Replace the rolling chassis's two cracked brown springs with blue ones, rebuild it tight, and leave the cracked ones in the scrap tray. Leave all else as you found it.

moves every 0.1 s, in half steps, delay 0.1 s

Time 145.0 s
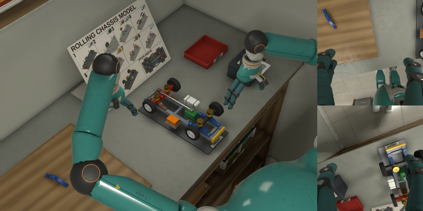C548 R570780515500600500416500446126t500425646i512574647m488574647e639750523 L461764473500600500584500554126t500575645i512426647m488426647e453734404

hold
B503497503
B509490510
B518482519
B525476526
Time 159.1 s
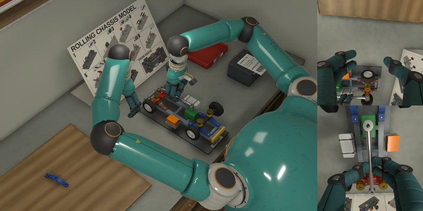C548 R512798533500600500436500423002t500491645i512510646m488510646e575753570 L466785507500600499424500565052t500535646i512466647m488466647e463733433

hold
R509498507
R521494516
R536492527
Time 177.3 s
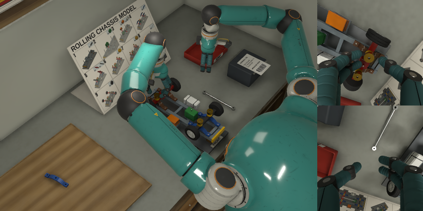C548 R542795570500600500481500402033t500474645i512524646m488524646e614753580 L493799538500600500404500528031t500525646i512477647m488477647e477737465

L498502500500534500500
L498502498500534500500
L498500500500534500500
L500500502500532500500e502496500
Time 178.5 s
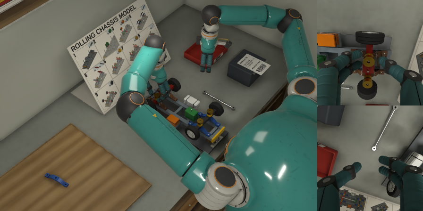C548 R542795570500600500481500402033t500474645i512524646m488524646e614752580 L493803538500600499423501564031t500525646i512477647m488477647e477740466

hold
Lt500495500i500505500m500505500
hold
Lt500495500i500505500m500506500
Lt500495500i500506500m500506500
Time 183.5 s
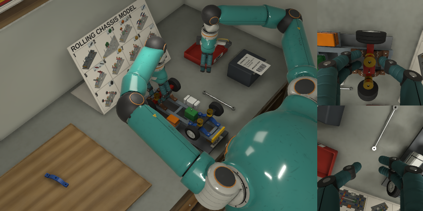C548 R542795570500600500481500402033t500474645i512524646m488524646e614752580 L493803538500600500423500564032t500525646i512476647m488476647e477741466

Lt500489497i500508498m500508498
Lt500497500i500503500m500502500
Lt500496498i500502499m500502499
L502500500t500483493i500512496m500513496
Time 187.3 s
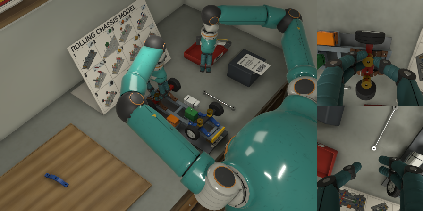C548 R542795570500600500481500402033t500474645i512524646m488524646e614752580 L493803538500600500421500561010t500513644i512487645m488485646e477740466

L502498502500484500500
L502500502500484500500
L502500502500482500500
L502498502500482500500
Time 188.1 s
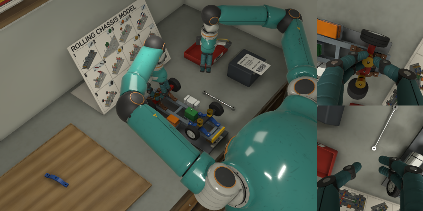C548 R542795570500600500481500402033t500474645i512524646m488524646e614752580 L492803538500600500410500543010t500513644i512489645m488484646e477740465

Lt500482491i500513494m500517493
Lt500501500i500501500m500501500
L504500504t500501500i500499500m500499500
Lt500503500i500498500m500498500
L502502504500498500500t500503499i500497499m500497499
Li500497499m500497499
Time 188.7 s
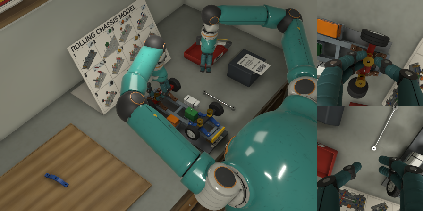C548 R542795570500600500481500402033t500474645i512524646m488524646e614752580 L493802538500600500410500543016t500517645i512485646m488481647e477739466

Lt500502500m500498500
hold
L500506498498508500500
L500508498500522500500
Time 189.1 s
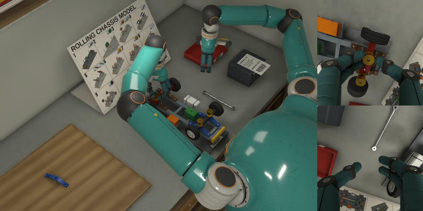C548 R542795570500600500481500402033t500474645i512524646m488524646e614752580 L493802539500600500410500543021t500519644i512482645m488479647e477739466

L500508500500530500500
L498506500500534500500i500501499
L500506500500528500500i500502499
L500506498
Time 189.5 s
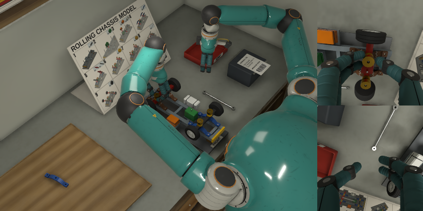C548 R542795570500600500481500402033t500474645i512524646m488524646e614752580 L493804539500600500421500562021t500519644i512482645m488479647e477741466

L500506500i500502500
hold
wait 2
Lt500497501i500496502
L500502500
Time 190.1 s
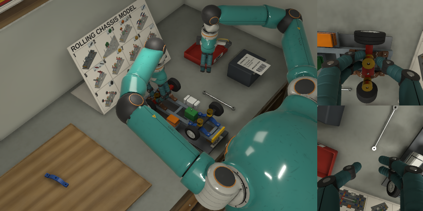C548 R542795570500600500481500402033t500474645i512524646m488524646e614752580 L493805539500600500423500564021t500519644i512484645m488479647e476742466

Lt500497501
Lt500496500
Lt500495500
Lt500497499i500503499m500503499
Lt500486493i500513496m500513496
Lt500474485i500523491m500523491
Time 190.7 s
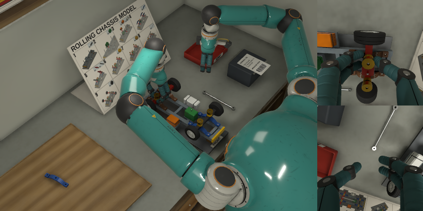C548 R542795570500600500481500402033t500474645i512524646m488524646e614752580 L493805539500600500423500564018t500514646i512480647m488478647e476742466

L502500500t500466477i500527487m500529487
Li500523489m500524489
Lt500466477i500524488m500525489
hold
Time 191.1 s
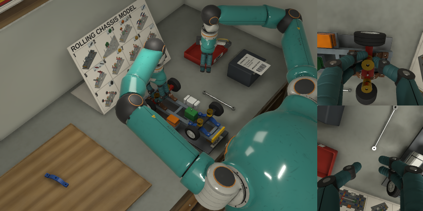C548 R542795570500600500481500402033t500474645i512524646m488524646e614752580 L492805538500600500423501564008t500511644i512488644m488485645e476742466

Lt500467478
L504496500
L504492500
L504490500
L504488502
L504484502
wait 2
L506482500
L506480500
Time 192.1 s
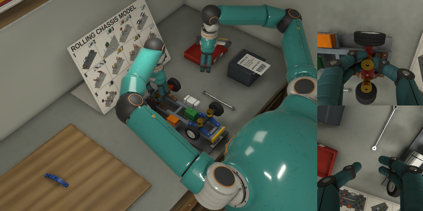C548 R542795570500600500481500402033t500474645i512524646m488524646e614752580 L492805539501600499423501564008t500511644i512488645m488485645e476742466

L504478500
L506476501
Li500524487m500526487
hold
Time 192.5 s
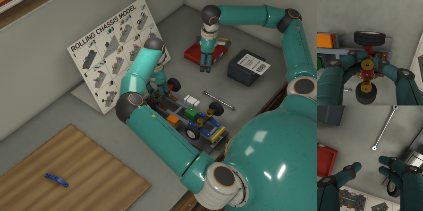C548 R542795570500600500481500402033t500474645i512524646m488524646e614752580 L492805539500600499423501564007t500511644i512488645m488485645e476742466

hold
L504482500
L504486500
L504490502
L504492502
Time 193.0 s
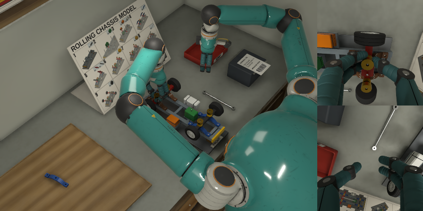C548 R542795570500600500481500402033t500474645i512524646m488524646e614752580 L492805538500600499423501564007t500511644i512488645m488485645e476742466

L504494502
L506498501
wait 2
Lt500482491i500513495m500513495
Lt500500501i500500501m500500501
Lt500501500i500498500m500499500
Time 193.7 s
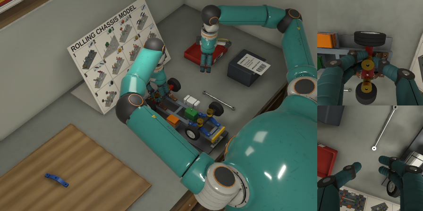C548 R542796570500600500481500402033t500474645i512524646m488524646e614752580 L492805538500600499423501563008t500511644i512488645m488485645e476742466

L504498502t500502500i500497500m500497500
Lt500503499i500496500m500496500
Lt500507499i500494500m500493500
Lt500509500i500492501m500491501
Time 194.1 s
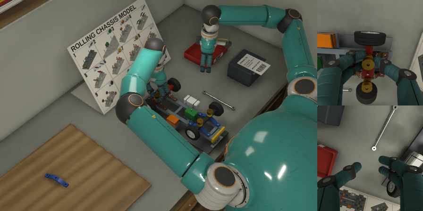C548 R542796570500600500481500402033t500474645i512524646m488524646e614752580 L493805538500600500423500564014t500515645i512484645m488484645e476742466

Lt500506501i500495501m500490502
Lt500503501m500491502
Lm500499501
Lm500503500
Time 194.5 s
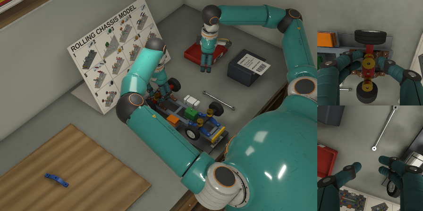C548 R542796570500600500481500402033t500474645i512524646m488524646e614752580 L493805539500600500423500564029t500523645i512479646m488474647e476742466

Lm500505500
L500498500
L500496500
L500494500
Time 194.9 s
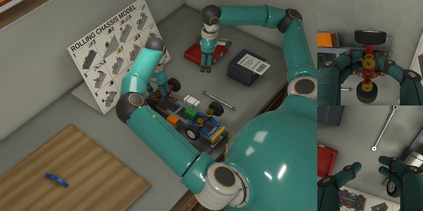C548 R542795570500600500481500402033t500474645i512524646m488524646e614752580 L493805539500600500423500564027t500523645i512478646m488478647e476742466

L500492500
L500492500
L500492500
L500494500
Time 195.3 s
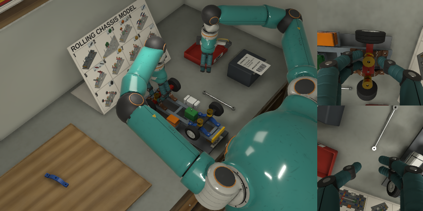C548 R542795570500600500481500402033t500474645i512524646m488524646e614752580 L493803539500600500423500564027t500523645i512478646m488478647e477741466

hold
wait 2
Lt500496500i500505500m500505500
hold
Lt500496500m500505500
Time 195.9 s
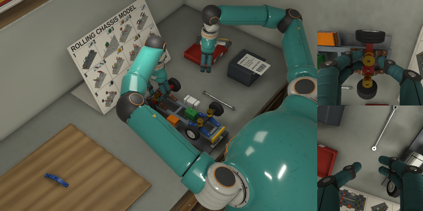C548 R542795570500600500481500402033t500474645i512524646m488524646e614752580 L493803539500600500423500564026t500522645i512479646m488479647e477741466

Lt500496500i500505500m500505500
Lt500496500i500505500m500505500
Lt500496500i500500499m500501500
L498500500t500494498i500505498m500506498
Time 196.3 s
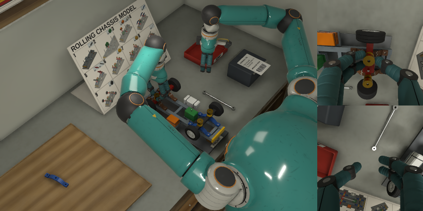C548 R542795570500600500481500402033t500474645i512524646m488524646e614752580 L493803539500600500423500564016t500517646i512484647m488484647e477741466

Lt500480490i500517493m500517492
Lt500468480i500527487m500528486
Lt500466478i500529485m500530484
Lt500466478i500529485
hold
Lt500467479
hold
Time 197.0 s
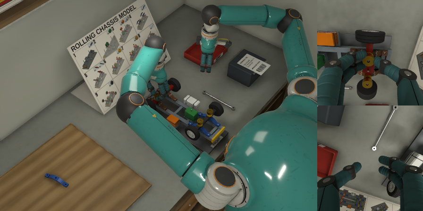C548 R542795570500600500481500402033t500474645i512524646m488524646e614752580 L493803539500600500423500564011t500514644i512486646m488486646e477741466

hold
L500498500500508500500
L500498500500514500500
L500498498500516500500
L500498498500518502500
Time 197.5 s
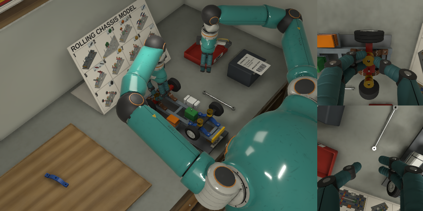C548 R542795570500600500481500402033t500474645i512524646m488524646e614752580 L493803539500600500428501569010t500514644i512486646m488487646e477741466

L498498498500518502500
L498498498500518500500
L498498498500518500500
L498498498500518500500
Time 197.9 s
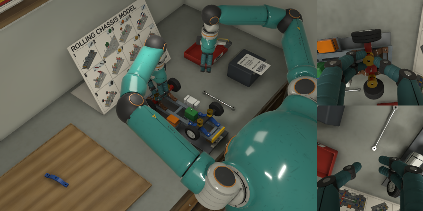C548 R542795570500600500481500402033t500474645i512524646m488524646e614752580 L493803539500600500437500578010t500514644i512485646m488488646e476742466

Lm500526486
L498498498
L498498498500502502500
hold
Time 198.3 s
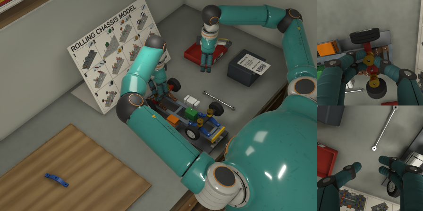C548 R542795570500600500481500402033t500474645i512524646m488524646e614752580 L493803539501600500441501581010t500514644i512485646m488489646e476742466

Lt500474485i500524489m500519490
Lt500491496i500508497m500507497
Lt500501500i500499500m500499500
Lt500502500i500498500m500498500
Lt500503500i500497500m500497500
Lt500503500i500497500m500496500
Lt500506500i500496500m500492500
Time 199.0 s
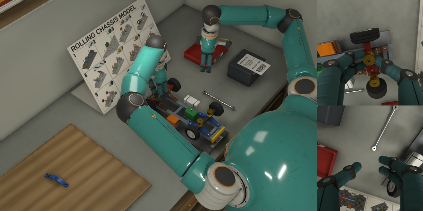C548 R542795570500600500481500402033t500474645i512524646m488524646e614752580 L493803539500600500442500581016t500517644i512482647m488486646e476742466

Lt500504501m500492500
hold
Lt500501501m500498500
L500500500500498500500
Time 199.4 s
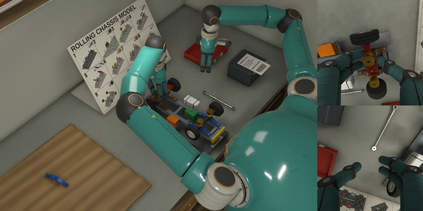C548 R542795570500600500481500402033t500474645i512524646m488524646e614752580 L493803539500600500442500581027t500522645i512478647m488477646e476742466

L500502500500488500500m500501500
L500504500500476500500
L500504502500468500500
L500504502500470500500
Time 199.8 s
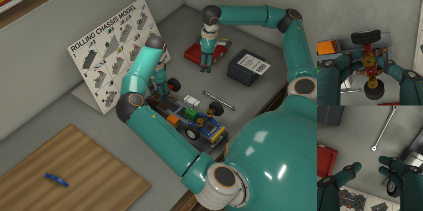C548 R542795570500600500481500402033t500474645i512524646m488524646e614752580 L493803539500600500435500576028t500523646i512478647m488478646e476742466

L500506500500480500500
L500506500500490500500
L500506500500496500500
L500506500
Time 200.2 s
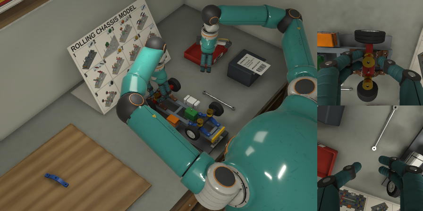C548 R542795570500600500481500402033t500474645i512524646m488524646e614752580 L493804539500600500424500565028t500523646i512478647m488478646e477742466

hold
L500502500
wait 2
Lt500491500i500509500
Lt500496499i500503499m500502500
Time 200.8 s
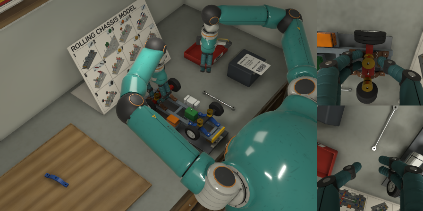C548 R542795570500600500481500402033t500474645i512524646m488524646e614752580 L493805539500600500423500564028t500523646i512478647m488478646e476742466

Lt500485494i500511496m500511497
Lt500476486i500518491m500522492
L500500500t500469480i500525488m500528487
Lm500525489
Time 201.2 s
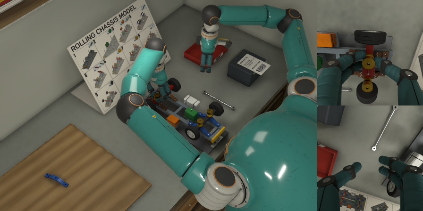C548 R542795570500600500481500402033t500474645i512524646m488524646e614752580 L493805539500600499423500564013t500514643i512486644m488482645e476742466

Lt500470482i500523490m500522491
hold
Li500523489
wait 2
L504492502
L504490502
L504486502
L504482502
L504480502
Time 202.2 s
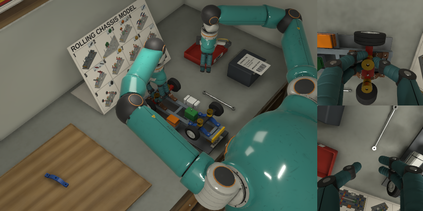C548 R542796570500600500481500402033t500474645i512524646m488524646e614752580 L492805538500600499423501564008t500512643i512488645m488486645e476742466

L504480502
L504478502
L504476502t500471481m500524488
L504478502
L504480500
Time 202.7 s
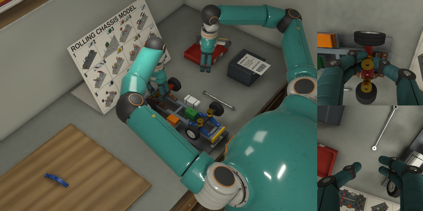C548 R542795570500600500481500402033t500474645i512524646m488524646e614752580 L493804539500600499423501564008t500511643i512488645m488486645e477742466

L502470500
L500470500
L500476500t500471481i500526487m500525487
L502484498t500474483i500518491m500529485
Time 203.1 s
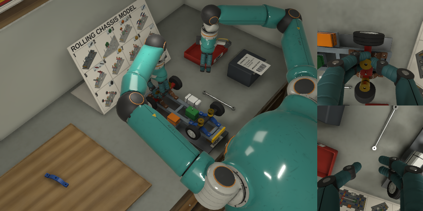C548 R542795570500600500481500402033t500474645i512524646m488524646e614752580 L493802539500600500423500564000t500506641i512495642m488485646e477740466

Lt500477485i500508497
L506486498t500483490i500500501m500529486
Lt500489494i500494504m500525488
Lt500494497i500490506m500520491
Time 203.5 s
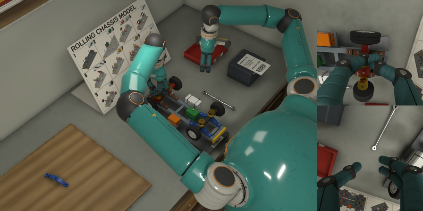C548 R542796570500600500481500402033t500474645i512524646m488524646e614752580 L492801539499600500423500564000t500502640i512510635m488481649e477740466

Lt500496500i500488507m500520493
L501516494t500515509i500482509m500495504
L498520498t500519508i500480508m500491503
L498506500t500526506i500474506m500484502
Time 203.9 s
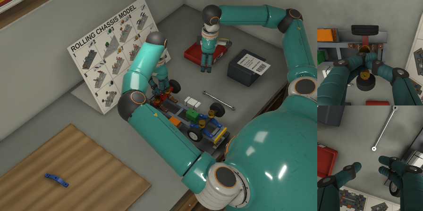C548 R542795570500600500481500402033t500474645i512524646m488524646e614752580 L493800539499600500423500564000t500498639i512503640m488493645e477740466

L500494498t500527504i500474504m500482500
L502492498i500473503m500486500
L500488500i500478502
L500484500i500488501
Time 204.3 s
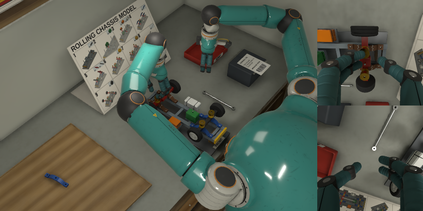C548 R542796570500600500481500402033t500474645i512524646m488524646e614752580 L493799539500600500423500564032t500526645i512478646m488476646e477740466

L500482500i500499501
L502482498i500504500
L502484498
L500486500
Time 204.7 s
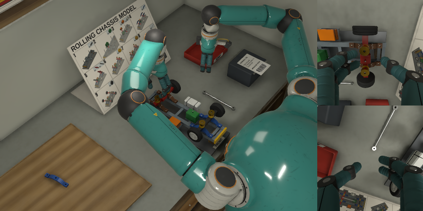C548 R542796570500600500481500402033t500474645i512524646m488524646e614752580 L493796539500600500423500564041t500529645i512469647m488472647e478738466

L498490500
hold
L500498500
hold
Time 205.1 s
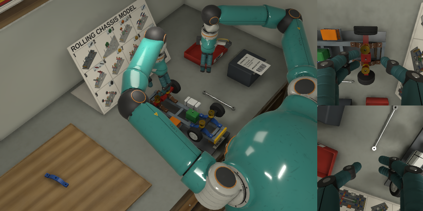C548 R542795570500600500481500402033t500474645i512524646m488524646e614752580 L493794539500600500423500564040t500529645i512472646m488472647e478737466

hold
L500504496500498500500t500496500i500504500m500504500
L500510494t500495500
L501516490500496500500t500496500i500504500m500504500e495496492
L501518488t500492498i500506499m500506499
